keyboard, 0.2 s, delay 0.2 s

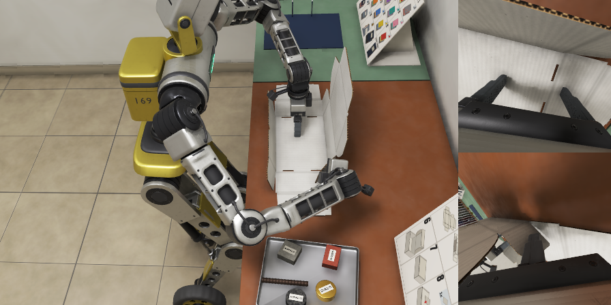R 202 1175 957, -10 70 71, -15 70 -70, 0. L 138 1206 1226, 0 100 0, 6 0 100, 109. Base. Camera 1221, -6 74 67, 100 7 0

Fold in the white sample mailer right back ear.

R> a6 r3 w8 k1 l2
